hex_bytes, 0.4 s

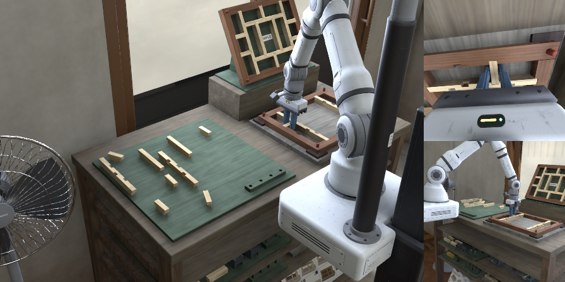R 304 958 1594, 0 100 -1, -61 0 79, 21. Camera 996, 1 54 84, 100 -1 0

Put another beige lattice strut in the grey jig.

8038037D08007F4808B9A
